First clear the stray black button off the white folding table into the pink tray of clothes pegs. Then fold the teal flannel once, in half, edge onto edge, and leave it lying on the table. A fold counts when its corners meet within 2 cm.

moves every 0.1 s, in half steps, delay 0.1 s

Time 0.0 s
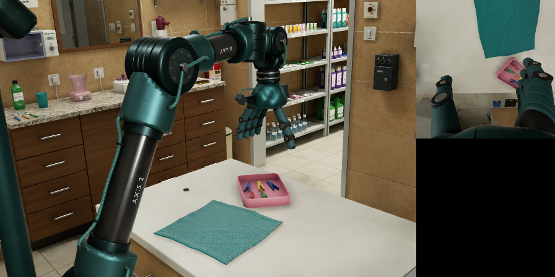C517 R538586526500600500436500577126t500424645i535574647m512574647r488574647l465574647

hold
Ri500503499l500503499
Ri500511495l500511495
Ri500517491l500517491
Ri500521487l500521487
Ri500517489l500517489
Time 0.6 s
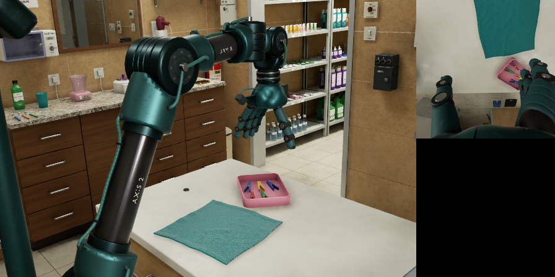C517 R538586526500600500436500577126t500424645i535586641m512574647r488574647l465586641

Ri500512492l500512492
Ri500508494l500508494
hold
hold
R491506511500504500500t500504500m500496500r500496500
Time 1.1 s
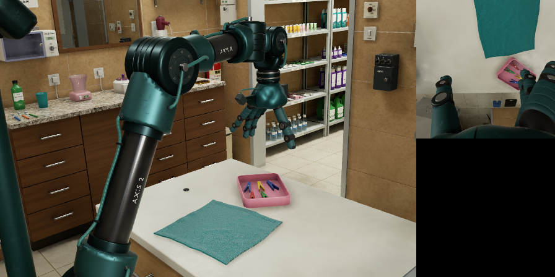C517 R538586526500600500436500577126t500424644i535602629m512574647r488574647l465602629

R478518529500510500500t500507500m500493500r500493500
R460532550500514500500t500510500m500490500r500490500
R447542566500516500500t500511500m500490500r500490500
R439550579500516500500t500510499m500490499r500490499
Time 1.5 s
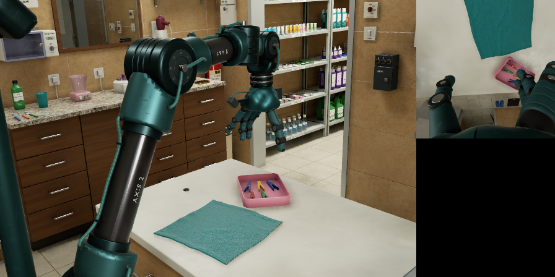C517 R533590532500600500441500581115t500432645i535603629m512565647r488565647l465603629

R434554585500516500500t500508499m500490499r500490499
R432554587500516500500t500506500m500489500r500489500
R432552587502516501500t500506499m500489500r500489500
R432554587502516501500t500507500m500489498r500489498
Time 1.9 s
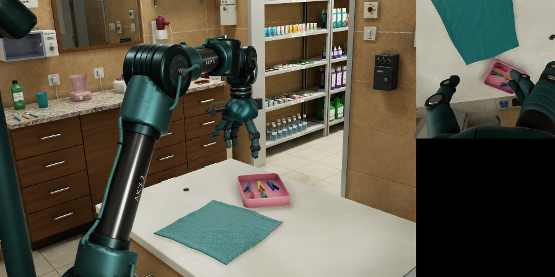C517 R518602551500600500452500588092t500441645i535603629m512550647r488550647l465603629

R432554587502516501500t500508500m500488493r500488493
R434554585500516500500t500509500m500489489r500489489
R434554585500516500500t500510499m500489486r500489486
R432554587500516500500t500511496m500490490r500490490
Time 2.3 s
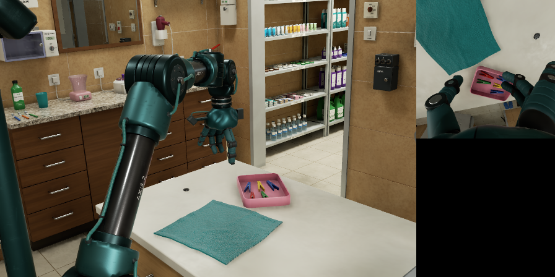C517 R507611565500600499461501592071t500447645i535603629m512536638r488536638l465603629

R432554587503516500500t500511493m500491495r500491495
R432556587503516500500t500510490m500497499r500497499
R434554585502516501500t500510488m500496500r500496500
R432558587500516500500t500509489
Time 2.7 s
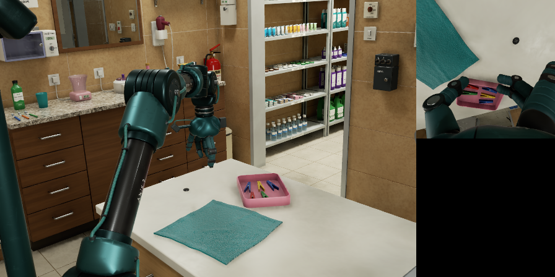C517 R494621582500600500471500596049t500461638i535603629m512528631r488528631l465603629

R435560584500516500500t500510493
R444570573500514500500t500501501i500499500m500497499r500497499l500499500
R459580555502510501500t500505501i500497502m500493497r500493497l500497502
R475578533503506500500t500498500i500500499m500501500r500501500l500500499
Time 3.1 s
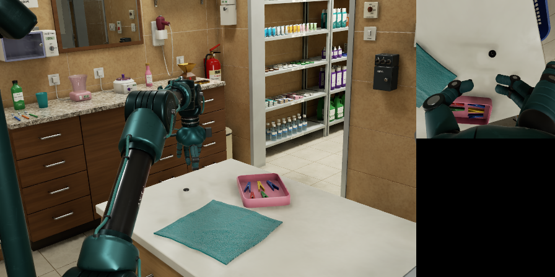C517 R481636599500600499482501598037t500469630i535601630m512523630r488523630l465601630

R486566517t500501498i500502499m500502501r500502501l500502499
R495542506t500503498
R499520502t500503499
hold
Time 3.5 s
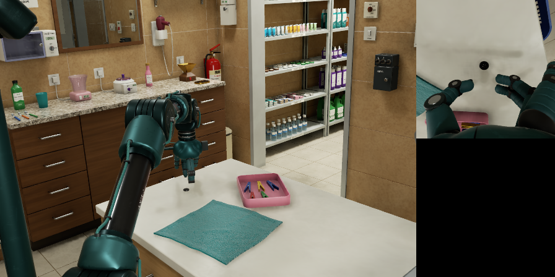C517 R479645601500600500483500599036t500471629i535603629m512525631r488525631l465603629

hold
hold
R498502499
R490510497
R483520496
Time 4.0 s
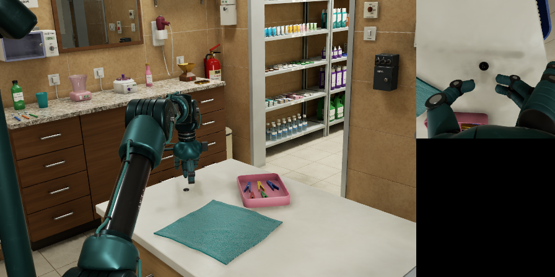C517 R479646601500600500483500599035t500472628i535603629m512525631r488525631l465603629

R478528495
R483530496
R487530497
R494528498
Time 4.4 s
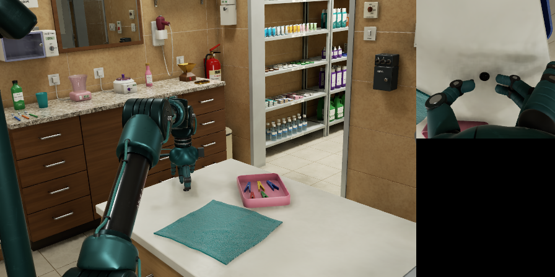C517 R475652600500600500483500599035t500472628i535603629m512525631r488525631l465603629

R496520499
R500510500
R500504500
hold
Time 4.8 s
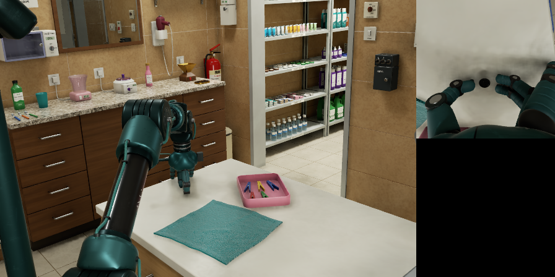C517 R475654600500600500483500599035t500472628i535603629m512525631r488525631l465603629

hold
hold
R500502500
R500506500
hold
Rm500501500r500501500
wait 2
Rt500502500m500498500r500498500
Rt500505500m500496500r500495500
R500504500
R500502500m500496500r500496500
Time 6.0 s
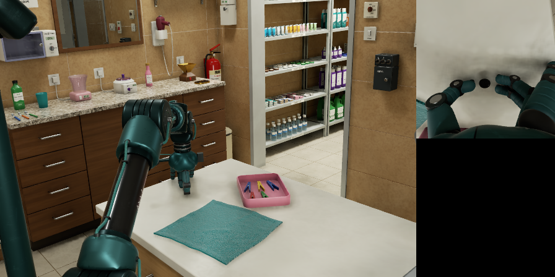C517 R475655600500600500483500599033t500473628i535603629m512524630r488524630l465603629

Rt500503500m500496500r500496500
Rt500503500m500496500r500496500
Rt500503500m500496500r500496500
Rt500504500m500496500r500496500
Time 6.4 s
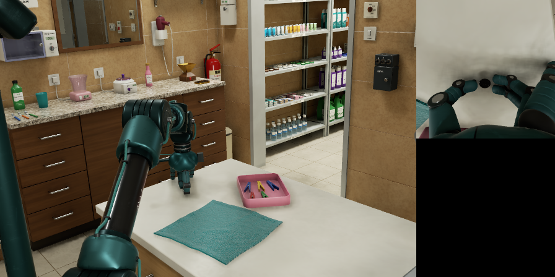C517 R475655600500600500483500599024t500476628i535603629m512519630r488518630l465603629

Rt500504500m500496500r500496500
Rt500504500m500496500r500496500
Rt500504500m500496500r500496500
Rt500504500m500496500r500496500
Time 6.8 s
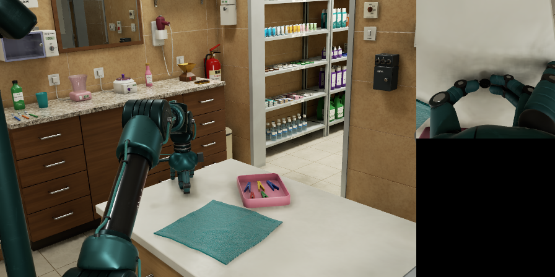C517 R475655600500600500483500599016t500480628i535603629m512514630r488514630l465603629

Rt500500499m500501500r500499500
Rt500502499i500498502m500500499r500498499l500498502
Rt500502498i500495504r500498498l500495504
Rt500504499i500494505m500498500r500497499l500494505
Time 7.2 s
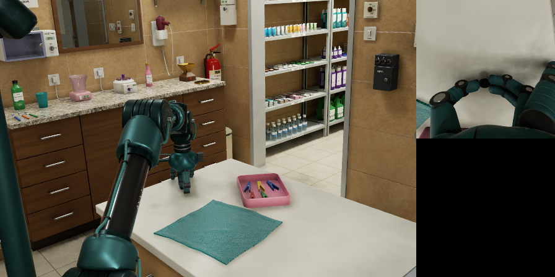C517 R475655600500600500483500599015t500480628i535602630m512513630r488513631l465602630

Ri500495504m500498500l500495504
Ri500494505r500496499l500494505
Ri500494505m500498500r500495498l500494505
Rt500504498i500494505m500498499r500494497l500494505
R500500500497500500500t500505498m500497499r500493497
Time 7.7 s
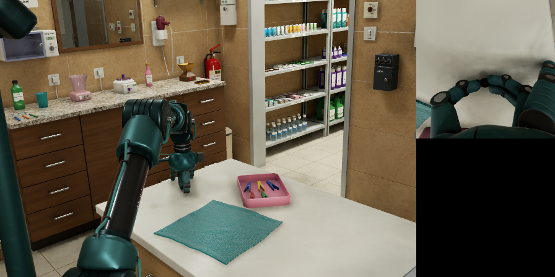C517 R475654600500600501483499599013t500481628i535598633m512511630r488514631l465598633

R500492497i500494505l500494505
R508480496i500494505l500494505
R518466494
R536448491501500498500i500496503l500496502
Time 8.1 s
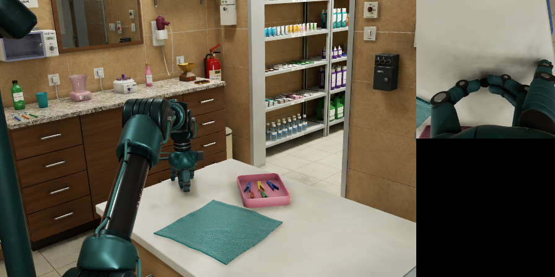C517 R476652600500600500483500599012t500481628i535592638m512511630r488513631l465592638

R552436488504500498500
R569436483506500500500
R583448479507500498500
R597464475
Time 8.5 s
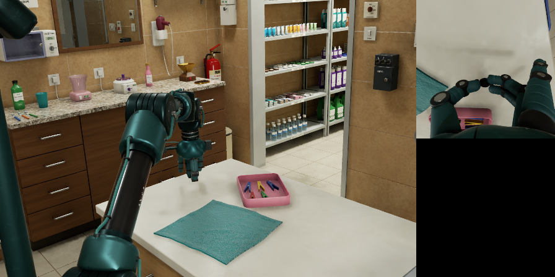C517 R484642598500600503483498598012t500481628i535589640m512511630r488513631l465585643

R601484473505500497500
R606496474507500495500
R606502474507500495500
R606504474507500495500
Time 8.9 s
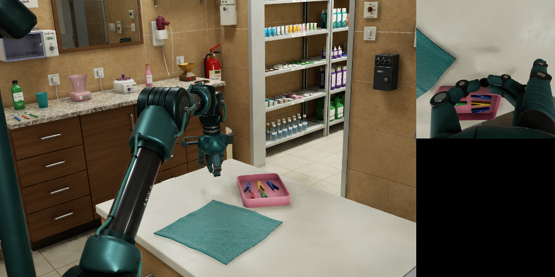C517 R506637592503600508483493598012t500481629i535589640m512510630r488513631l465584643

R607504472507500495500
R607502472505500494500
R606504474505502494500
R600504474505502494500
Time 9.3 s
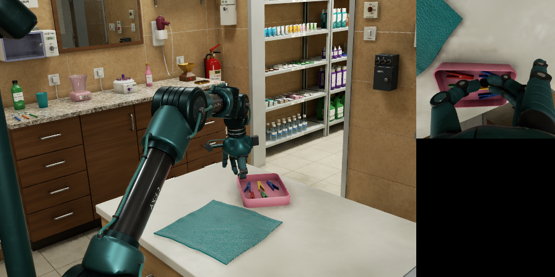C517 R527638587506599511482490598012t500481629i535589640m512510630r488513631l465584643

R590504477505500494500
R574502481505500494500
R557502485507500495500r500493496
R537500490505500497500
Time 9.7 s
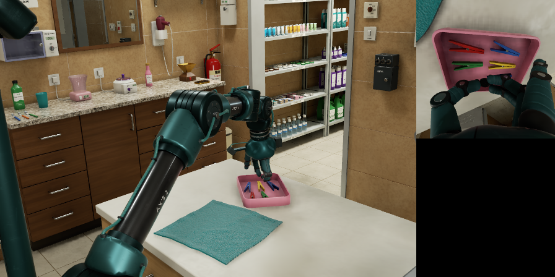C517 R542639583509599514482487598012t500481629i535589640m512510630r488513631l465584643

R517500496503500497500
hold
hold
hold
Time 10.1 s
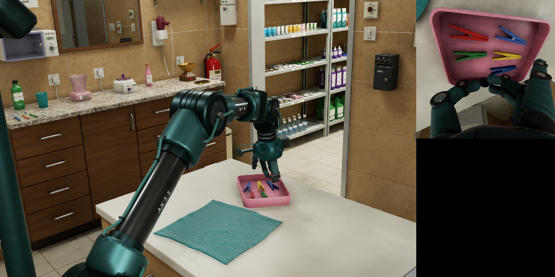C517 R547639582511598517482485597012t500481629i535589640m512510630r488513631l465584643

R498516499
R497534500
R497548500
R497550500
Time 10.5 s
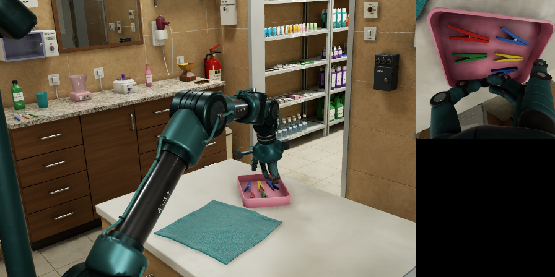C517 R547643582511598517482486597012t500481629i535589640m512510630r488513631l465584643

R498544499
R500534500
R500518500
hold
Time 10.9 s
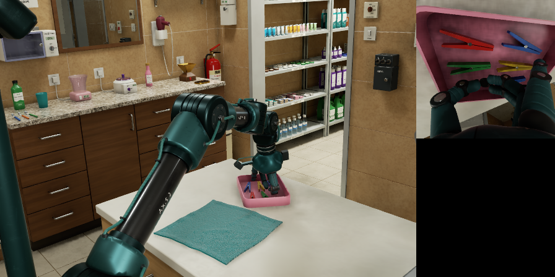C517 R547650582511598517482486597012t500481629i535589640m512510630r488513631l465584643

hold
hold
Rt500503499m500499500r500496498l500502499
R500498500t500500499m500499500r500499500l500501500
Rt500499500m500501500r500501500
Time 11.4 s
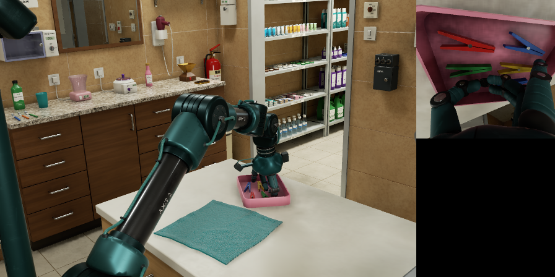C517 R547651582511598517482486597012t500481629i535589640m512510630r488513631l465584643

R500492500
R500476500t500498500m500502500r500502500l500499500
R498456496499500502500t500496500i500506496m500507500r500505500l500507495
R490436484492500506500t500494500m500510501r500508500l500511492
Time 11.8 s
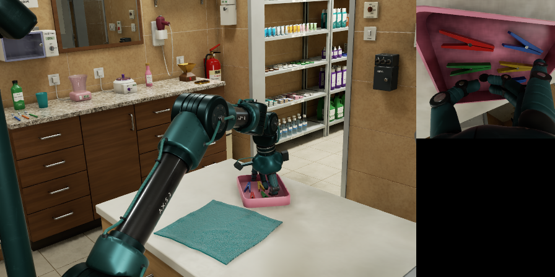C517 R547649582511598517482485597014t500481629i535589640m512511630r488514631l465584643

R483424473483500511500t500491501i500511491m500512500r500510499l500513491
R477430465474500515500t500494500i500508493m500509500l500512491
R477448462473500517500i500507494l500509493
R482474475481500513500i500506495r500502500
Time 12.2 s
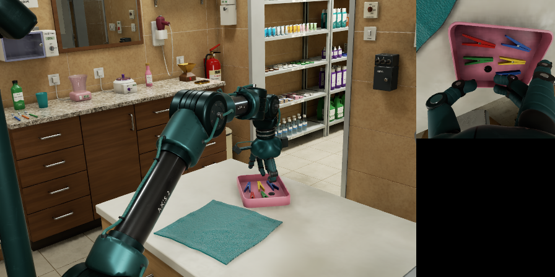C517 R543635576504600505483496598032t500474629i535595636m512524630r488524630l465598633

R493490489t500499500i500506495
Ri500506495
Rl500501499
Ri500504497
